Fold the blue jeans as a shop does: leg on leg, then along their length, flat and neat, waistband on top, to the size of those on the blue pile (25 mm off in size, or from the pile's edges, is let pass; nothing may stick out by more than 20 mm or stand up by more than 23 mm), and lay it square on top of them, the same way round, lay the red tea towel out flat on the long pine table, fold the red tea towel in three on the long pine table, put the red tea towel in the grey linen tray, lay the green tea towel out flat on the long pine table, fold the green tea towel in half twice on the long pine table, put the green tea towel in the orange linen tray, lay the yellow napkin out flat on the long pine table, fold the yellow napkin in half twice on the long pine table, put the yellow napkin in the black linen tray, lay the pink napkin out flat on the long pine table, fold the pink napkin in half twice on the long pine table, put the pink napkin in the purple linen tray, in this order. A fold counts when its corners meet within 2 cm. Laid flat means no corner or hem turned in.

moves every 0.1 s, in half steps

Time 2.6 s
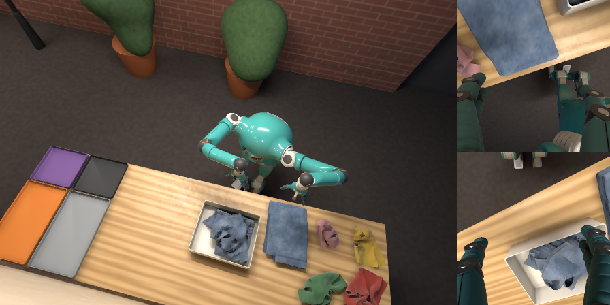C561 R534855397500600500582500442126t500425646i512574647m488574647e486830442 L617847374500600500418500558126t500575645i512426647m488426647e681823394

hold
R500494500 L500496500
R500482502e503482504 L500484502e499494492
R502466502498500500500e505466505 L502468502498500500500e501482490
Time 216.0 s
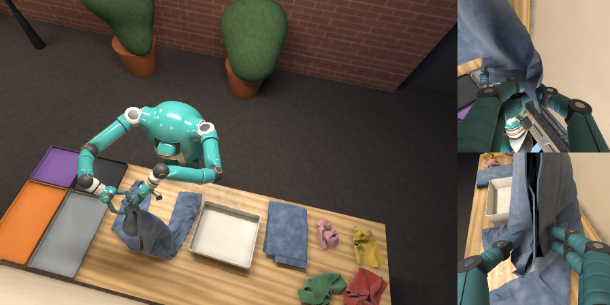C561 R388825347571561467458500409045t500469646i512530647m488531647e320824427 L406795340439565454485434427000t500507644i512491646m488495646e500800384

Rt500506500i500494500m500494500
Rt500506500i500494500m500494500
Rt500506500i500494500m500494500
Rt500506500i500494500m500494500
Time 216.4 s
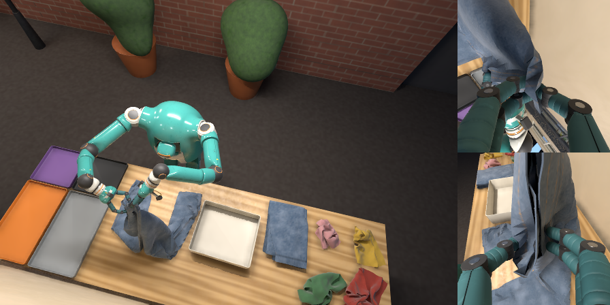C561 R388825347571561467458500409032t500475646i512524647m488524647e320824427 L406795340439565454485434427000t500507644i512491646m488495646e500800384

Rt500506500i500494500m500494500
Rt500506500i500494500m500494500
Rt500506499i500493499m500494499
Rt500506499i500493499m500494499
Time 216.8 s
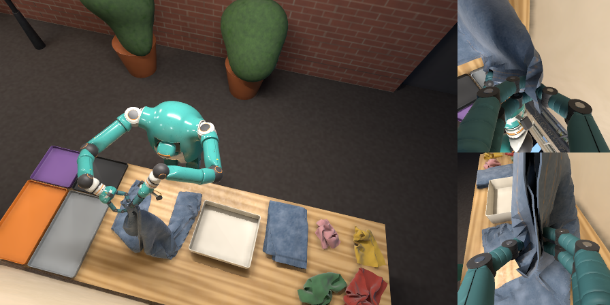C561 R388825347572561467458500409020t500481646i512518647m488518647e320824427 L406795340439565454485434427000t500507644i512491646m488495646e500800384

Rt500506499i500493499m500494499
Rt500506500i500494500m500495500
Rt500505500i500494500m500495500
Rt500506500i500494500m500495500
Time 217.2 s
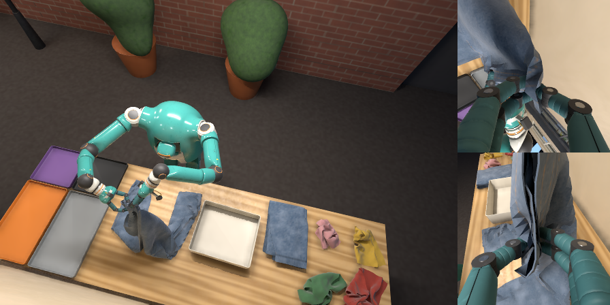C561 R388825347572561467458500409010t500486646i512513647m488513647e320824427 L406795340439565454485434427000t500507644i512491646m488495646e500800384

Rt500506499i500493499m500494499
Rt500507499i500493499m500494500
Rt500502499i500492499m500494500
Ri500492499m500493499
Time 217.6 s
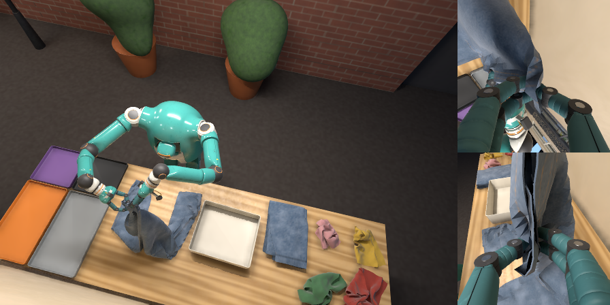C561 R388825347572561467458500409007t500486647i512510648m488511648e320824427 L406795340439565454485434427000t500507644i512491646m488495646e500800384

Ri500497498m500491498
Rm500491498
hold
Rt500505498i500496498m500496498
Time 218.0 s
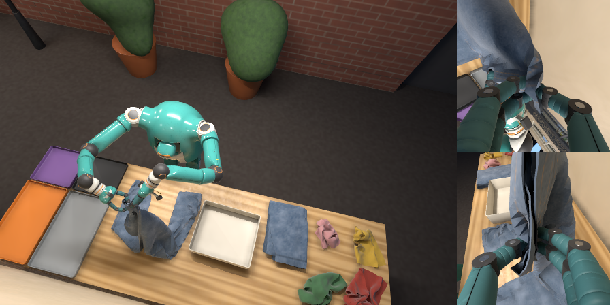C561 R388825347571561467458500409007t500485647i512510648m488507648e320824427 L406795340439565454485434427000t500507644i512491646m488495646e500800384

Rt500515493i500487495m500489494
Rt500524488i500480491m500482490
Rt500529484i500477488m500478488
hold
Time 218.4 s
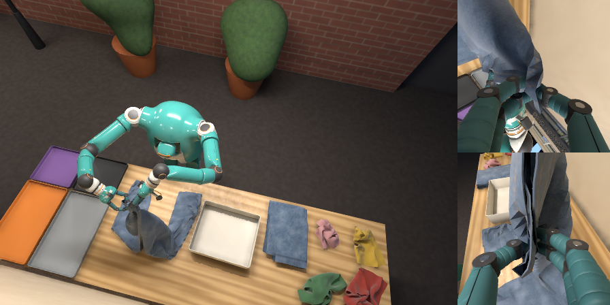C561 R388825347571561467458500409003t500487646i512507647m488507647e320824427 L406795340439565454485434427000t500507644i512491646m488495646e500800384

Ri500479489
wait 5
R500494500497500503500 L502496500503498503500
R498488500495500505500 L502494500504496507500
R497478503492502510500 L504492501507494513500
R497472503489502515500 L507490502512492518500
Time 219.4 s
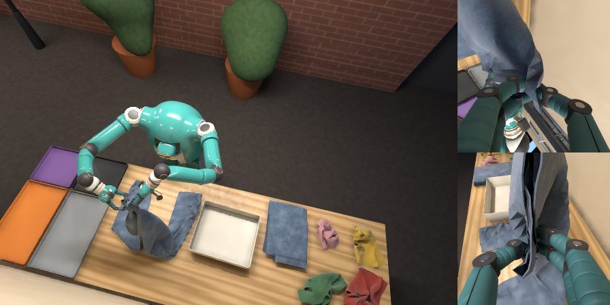C561 R388823347569563464457495410003t500487646i512507647m488507647e319822427 L406794340437563455490435424000t500507644i512491646m488495646e501801384

R494462501484502520500 L508488500516490523500
R494458501483502523500 L510486500516490525500
R494456501483504523500 L510486498516490525500
R494458501483504523500 L508486498519488526500
